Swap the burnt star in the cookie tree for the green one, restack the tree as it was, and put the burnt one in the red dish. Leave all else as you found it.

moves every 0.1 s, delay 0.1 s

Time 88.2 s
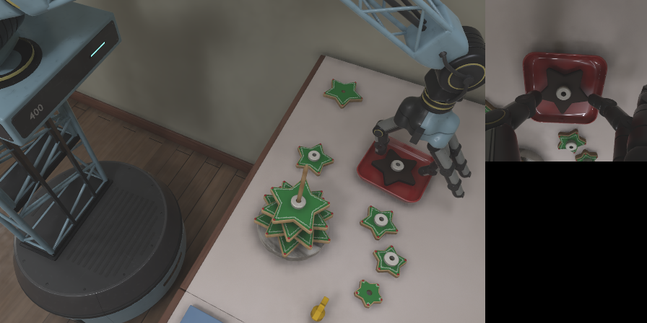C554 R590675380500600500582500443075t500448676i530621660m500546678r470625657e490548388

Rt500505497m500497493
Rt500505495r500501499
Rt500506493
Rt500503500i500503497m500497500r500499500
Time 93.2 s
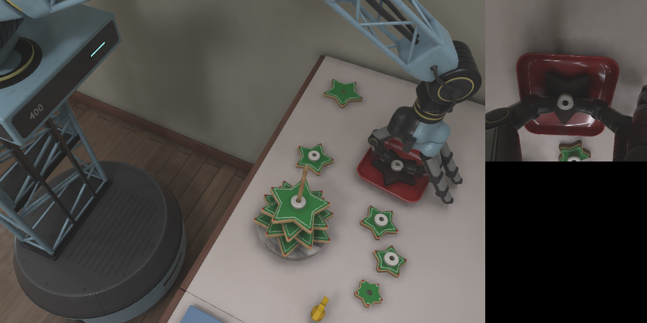C554 R589683380500600500582500443024t500474658i530622660m500522660r470621660e492551388

Rt500500499m500498498r500503497
Rt500501498i500499501m500495497r500499500
Ri500495504r500496503
Rt500502499i500493505m500495499r500495504
Ri500493505r500497502
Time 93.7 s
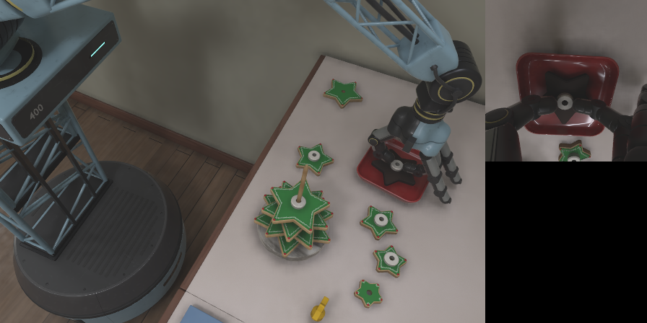C554 R589683380500600500582500443021t500475657i530619662m500519659r470616665e492551388

Rt500503500i500492505r500499501
Ri500492505
Rt500503499i500492505r500501499
R499500500i500492505
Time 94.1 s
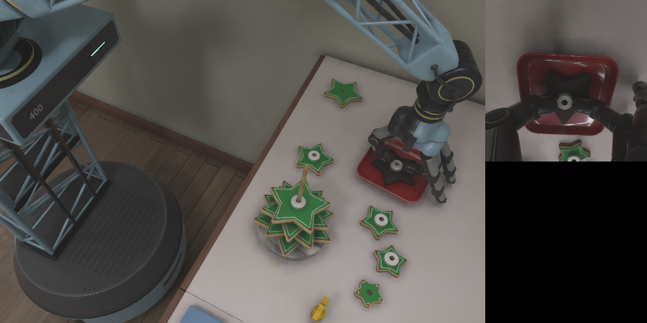C554 R589682380500600500582500443020t500475658i530609669m500519659r470610669e492551388

R499498500
R500496500
R500493500t500503499i500498501m500495498
R500492500
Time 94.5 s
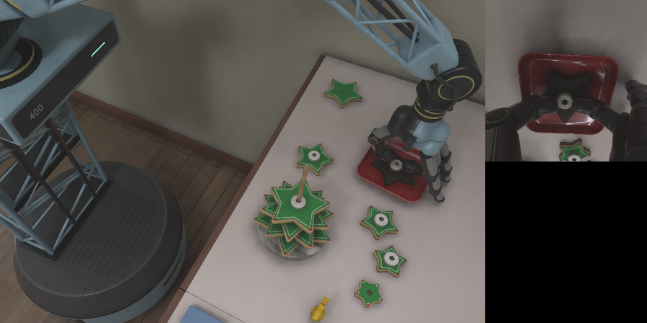C554 R589682380500600500582500443020t500475658i530602673m500519660r470606671e491551388

R500493500
R500495500
R500496500
hold
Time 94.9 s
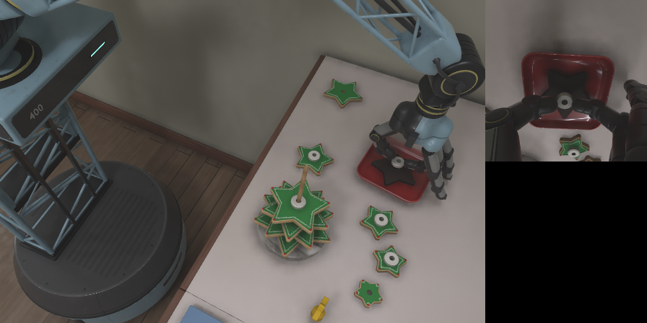C554 R589679380500600500582500443020t500475658i530601674m500519660r470606671e491549388

hold
hold
R500497500
R500493500
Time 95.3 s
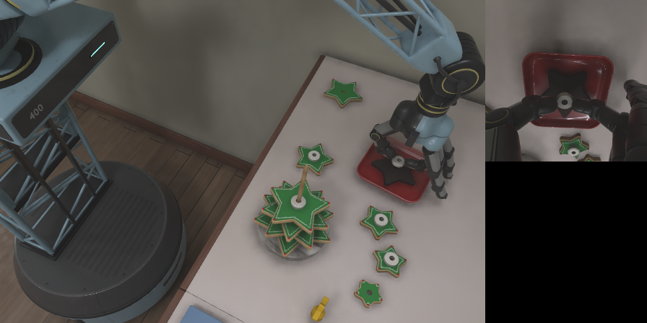C554 R589678380500600500582500443020t500475658i530601674m500519660r470606671e490549388

R499488501
R498485502
R497483509500501500500
R494485517
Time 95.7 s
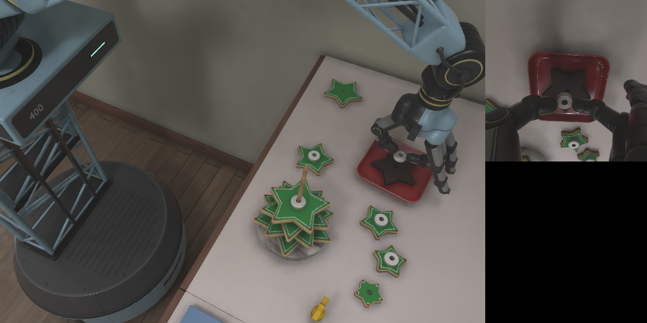C554 R588673381500600500582500443020t500475658i530601674m500519660r470606671e489546388

R491490527500502500500e493485512
R488496532499503500500e494485515
R487499535499504500500e494486519
R488499537500504500500e494487522
